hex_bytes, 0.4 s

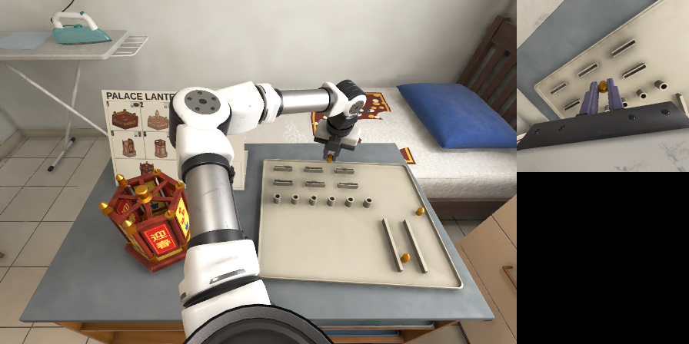R 220 532 562, 6 98 17, 93 0 -36, 17. Base. Head 0 47. Camera 644, 0 73 68, 100 0 0

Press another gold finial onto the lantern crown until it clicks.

5A2461618800800800FFF800800800800800
